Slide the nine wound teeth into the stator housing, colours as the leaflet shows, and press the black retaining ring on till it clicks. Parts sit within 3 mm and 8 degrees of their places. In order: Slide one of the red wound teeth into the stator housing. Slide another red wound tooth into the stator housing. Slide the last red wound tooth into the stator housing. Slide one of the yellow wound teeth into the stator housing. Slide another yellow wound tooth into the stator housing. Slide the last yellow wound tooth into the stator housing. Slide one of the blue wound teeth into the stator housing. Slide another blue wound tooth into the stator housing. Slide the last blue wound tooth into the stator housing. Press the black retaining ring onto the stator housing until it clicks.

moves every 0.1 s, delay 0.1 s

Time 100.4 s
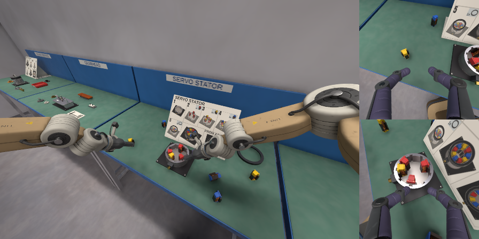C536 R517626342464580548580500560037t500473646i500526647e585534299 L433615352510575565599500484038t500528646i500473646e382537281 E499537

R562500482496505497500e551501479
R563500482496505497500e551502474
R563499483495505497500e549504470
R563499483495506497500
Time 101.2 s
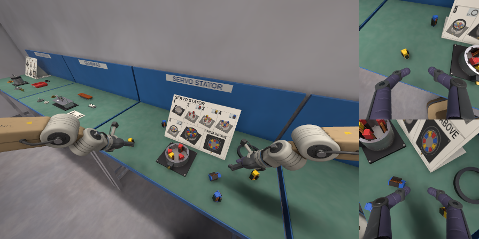C536 R568625328477587543588500547037t500473646i500526647e626536274 L432615352510575565599500484038t500528646i500473646e381537281 E499537

R556502485496504498500
R546504489498503498500
R529509495
R511512501
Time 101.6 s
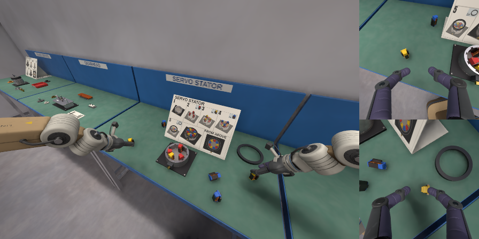C536 R590627322481590540590500543037t500473646i500526647e636539257 L432615352510575565599500484038t500528646i500473646e381537281 E499537

R501509503
R499502501
hold
hold
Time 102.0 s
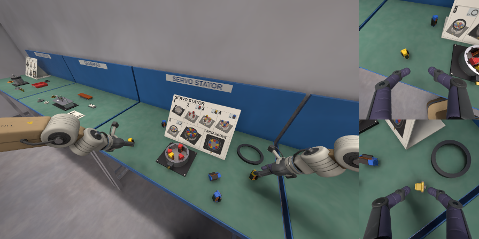C536 R593630323481590540591500542037t500473646i500526647e636540257 L432615352510575565599500485038t500528646i500473646e381537281 E499537

hold
hold
R498498500
hold
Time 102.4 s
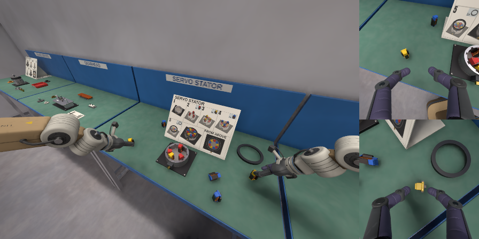C536 R593630323482590540591500542037t500473646i500526647e636540257 L432615352510575565599500485038t500528646i500473646e381537281 E499537

hold
hold
R498509502
R498519504500501500500
R498520505
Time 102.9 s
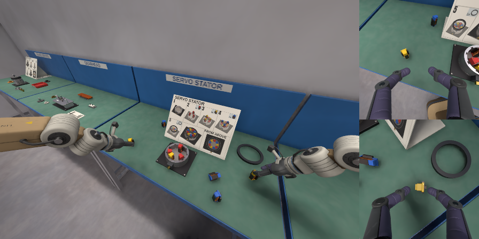C536 R593632324481590540591500542037t500473646i500526647e636540258 L432615352510575565599500485038t500528646i500473646e381537281 E499537

R498514503
R499507500
hold
hold
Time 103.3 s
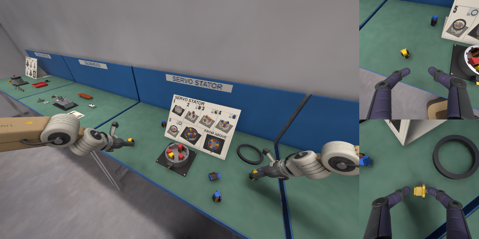C536 R592638325482590540591500542037t500473646i500526647e634543262 L432615352510575565599500484038t500528646i500473646e381537281 E499537

R499499499
Rt500505500i500494500
Rt500511500i500488500
Rt500511500
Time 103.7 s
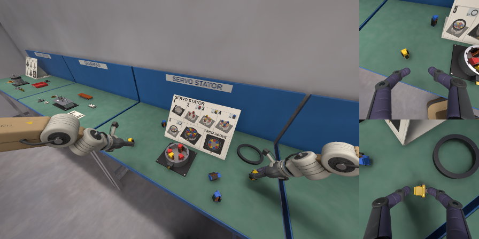C536 R592639325482590540591500541034t500474646i500525647e634543262 L432615352510575565599500485038t500528646i500473646e381537281 E499537

Rt500508498i500488496
R499498499t500516492i500473486
Rt500527484i500459473
Rt500530482i500458471
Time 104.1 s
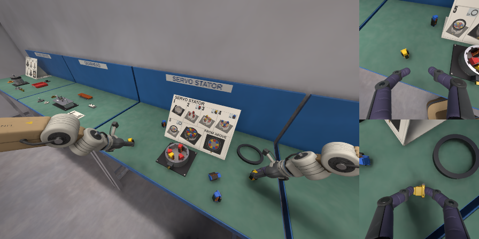C536 R592639325482590540591500541019t500482646i500517646e634543262 L432615352510575565599500485038t500528646i500473646e381537281 E499537

Rt500531483i500457472
hold
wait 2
R499487499
R497475499
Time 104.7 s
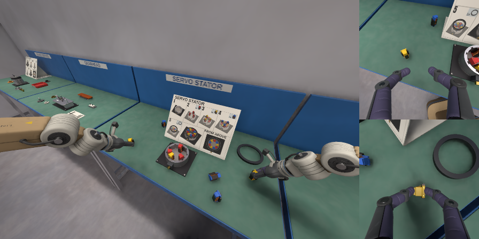C536 R592639325482590540591500541017t500483645i500517646e634543262 L432615352510575565599500485038t500528646i500473646e381537281 E499537

R487464500500502500500
R474458502500504500500
R457462504499505499500
R445471506499506499500
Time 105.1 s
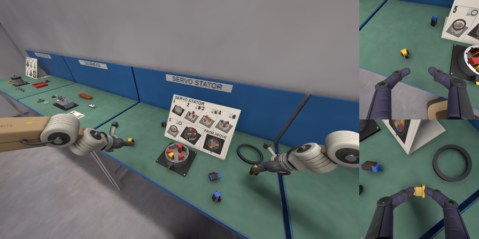C536 R587626326482590541592500539017t500483645i500517646e634538262 L432615352510575565599500485038t500528646i500473646e381537281 E499537

R437481507499507499500
R435488507500507499500
R433493506500507499500
R435495506500507500500e431489544
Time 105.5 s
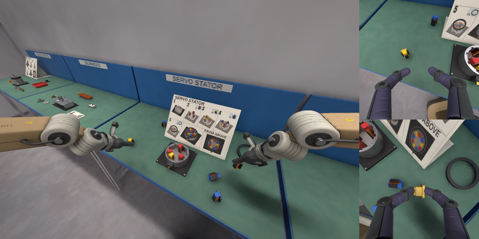C536 R564618329488590541595499531017t500483645i500517646e618531282 L432615352510575565599500485038t500528646i500473646e381537281 E499537

R435496506500507500500
R437496506500507500500
R447497504
R460497503500502500500
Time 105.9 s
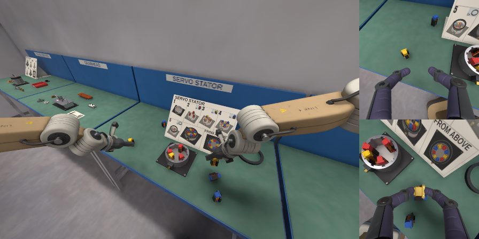C536 R538618332492591542598499521017t500483645i500517646e589528297 L433615352510575565599500485038t500528646i500473646e382537281 E499537

R478498501
R493498499
hold
hold
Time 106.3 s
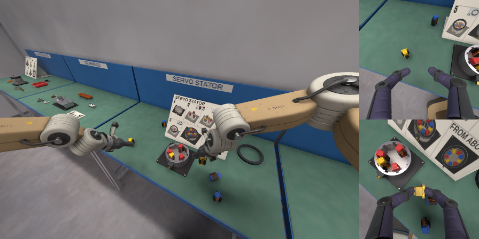C536 R527617333494591542598498519017t500483645i500517646e578528300 L433615352510575565599500485038t500528646i500473646e382537281 E499537

hold
R501498499
R502498499
R503498499
hold
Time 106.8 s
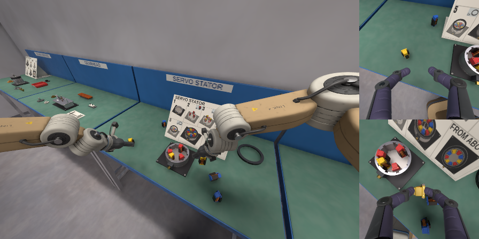C536 R527617333493591542598498519017t500483645i500517646e578528300 L433615352510575565599500485038t500528646i500473646e382537281 E499537

hold
hold
B501502498
R502498499500501500500 B503509491
B507519482
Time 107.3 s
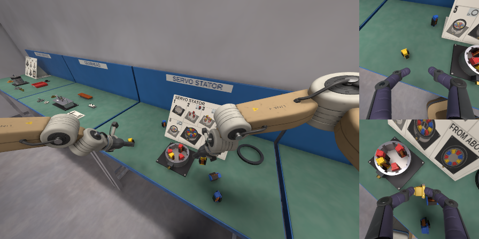C536 R527617333493591542598499519017t500483645i500517646e578528300 L433615352510575565599500485038t500528646i500473646e381537281 E499537

B512530472
B516539463
B520548455
B522553449
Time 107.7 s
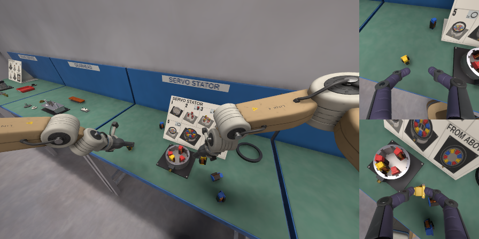C536 R527617334493591542598499518017t500483645i500517646e577529300 L432615352510575565599500485038t500528646i500473646e381537281 E499537

R500498498 B526560443
B527563439
B528565438
B528565439
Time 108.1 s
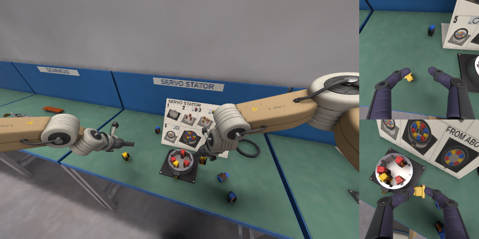C536 R527617334494591542598499518017t500483645i500517646e578529300 L433615352510575565599500485038t500528646i500473646e382537281 E499537

B527562441
B525558444
B523555448
B520548454
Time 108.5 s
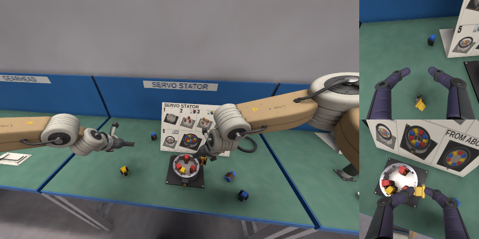C536 R527617333494591542598498518017t500483645i500517646e579528299 L433615352510575565599500485038t500528646i500473646e383537281 E499537

B516539463
B512530472
B508520482
B504509491
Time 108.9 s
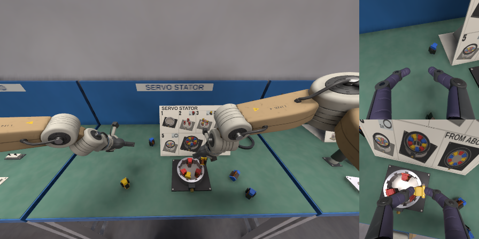C537 R528617333494591542598498518017t500483645i500517646e580528299 L433615351510575565599500484038t500528646i500473646e383537281 E499537

hold
hold
hold
hold
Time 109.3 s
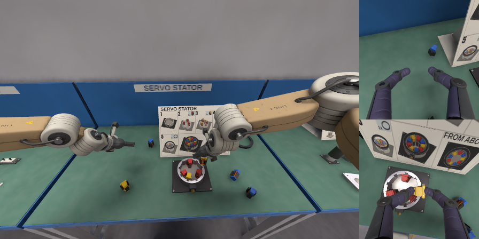C536 R527617333493591542598499518017t500483645i500517646e579528299 L433615351510575565599500484038t500528646i500473646e382537281 E499537

hold
hold
hold
R495506496500499500500
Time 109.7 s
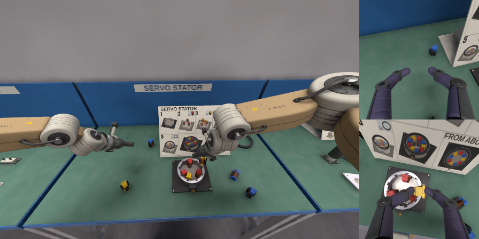C536 R527617333494591542598498518017t500483645i500517646e578528299 L433615352510575565599500485038t500528646i500473646e382537281 E499537

R490514495501498500500
R491518495
R496514498
R499509498
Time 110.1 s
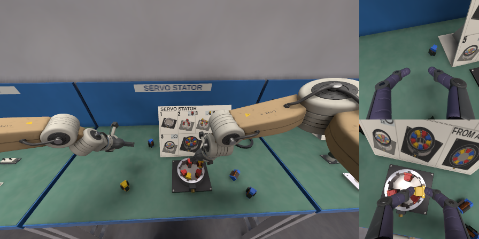C536 R524622332493590542598498520017t500483645i500517646e575532300 L433615352510575565599500485038t500528646i500473646e382537281 E499537

hold
hold
hold
hold
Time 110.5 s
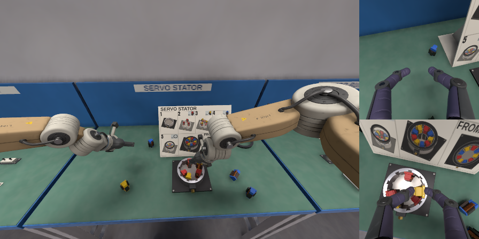C536 R523625332493590542598498520017t500483645i500517646e574534301 L433615352510575565599500484038t500528646i500473646e382537281 E499537

R502499499
R502500498
R502502498
R501503498
R501504499
R501504499
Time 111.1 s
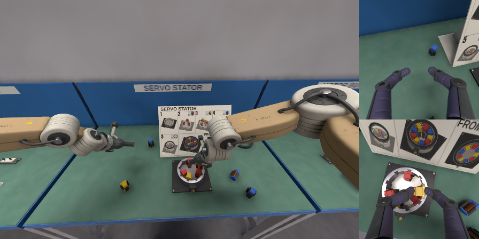C536 R524626332493590542598498520017t500483645i500517646e575535301 L433615352510575565599500485038t500528646i500473646e382537281 E499537

R501504499
R501504499
R501504499
R501504498
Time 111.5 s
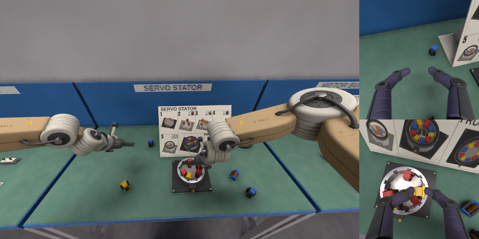C536 R524628332493590542598498520017t500483645i500517646e574537301 L433615352510575565599500485038t500528646i500473646e382537281 E499537

R501504498
R501504499
R501504499
R501504499
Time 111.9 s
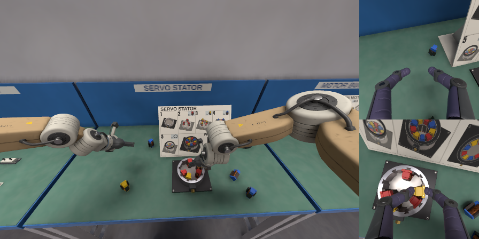C536 R524631332493590542598498520017t500483645i500517646e574538301 L433615352510575565599500485038t500528646i500473646e382537281 E499537

R501504499
R501504499
R501504499
R501503499
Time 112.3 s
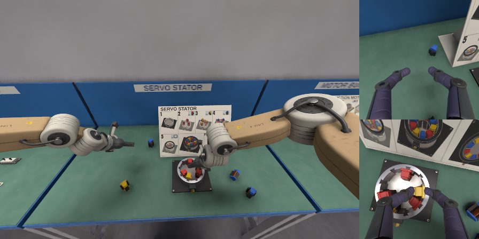C536 R524634332493590542598498520017t500483645i500517646e574540301 L433615352510575565599500485038t500528646i500473646e382537281 E499537

R501504498
R501504498
hold
hold
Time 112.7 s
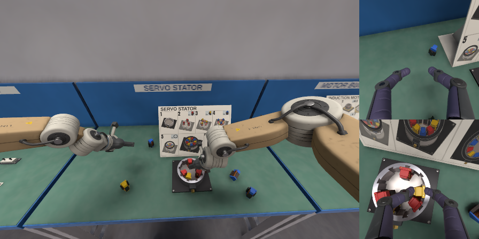C536 R524636332493590542598498520017t500483644i500517646e574542301 L433615352510575565599500485038t500528646i500473646e382537281 E499537

R501498499
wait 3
R501499499t500525487i500461477
Rt500511496i500482493
Rt500499500i500501500
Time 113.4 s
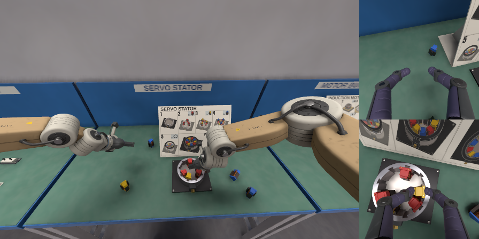C536 R524636332493590542598498520017t500483645i500517646e574542301 L433615352510575565599500485038t500528646i500473646e382537281 E499537

Rt500497500i500502500
Rt500496500i500504500
Rt500492500i500508500
Rt500493501i500508500
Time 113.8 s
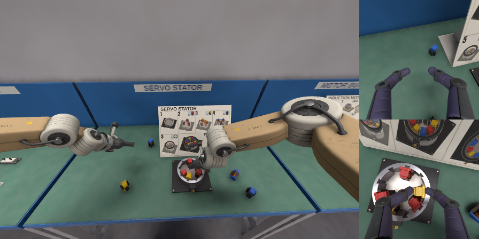C536 R524636332493590542598498520024t500480645i500520646e574542301 L433615352510575565599500485038t500528646i500473646e382537281 E499537

Ri500505500
hold
hold
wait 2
R501490499 L501502486498504500500t500498500i500502500
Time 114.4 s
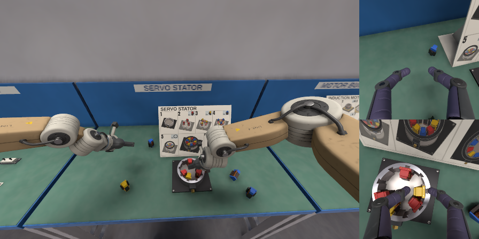C536 R524636332493590542598498520037t500473646i500527646e574542301 L433615352510575565599500485038t500528646i500473646e382537281 E499537

R502482498 L501505471496509501500t500493498i500511497
R508477495499499500500 L500509455493518502500t500497499i500505499
R518478490498496500500 L500512446490525504500t500501501i500498501
R534482484495490499500 L502514442489528505500
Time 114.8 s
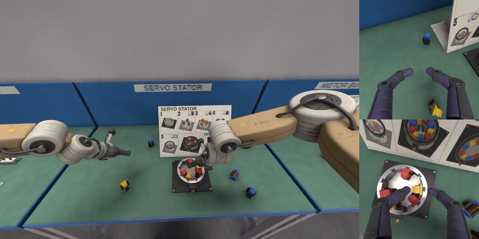C536 R526629331492591541598498521037t500473646i500527646e576538301 L433618339519580557595500468028t500524645i500479645e377537276 E499537

R548487478492485498500 L504514442489528506500
R557491474490481497500 L504515447490526506500t500501500e491499487
R558494473490479496500 L504515456492520505500
R557495472490479495500 L504516473495512503500
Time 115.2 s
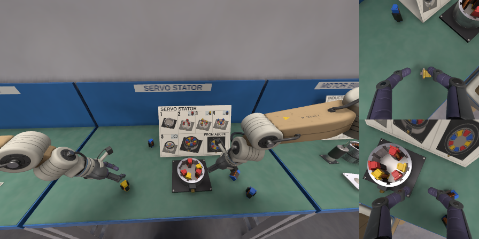C536 R545625322487595530590499543038t500473646i500527646e597532296 L434625316530588536576501435035t500526646i500475647e370538268 E499537

R556496472490479495500 L504515490498505501500
R557496472491479494500 L503510498
R556496473492480494500
R546497477494486495500e526497473
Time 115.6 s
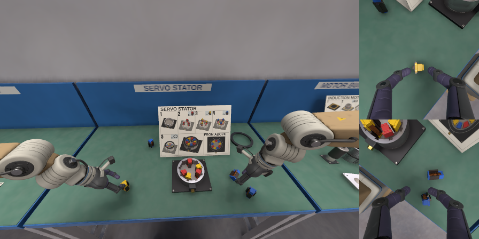C536 R567623311488598514574499567038t500473646i500527646e618530282 L435631312531590531571500430036t500527646i500475647e370540268 E499537

R534498482496492497500e516497480
R519498489497496498500e509498489
R508498496
hold
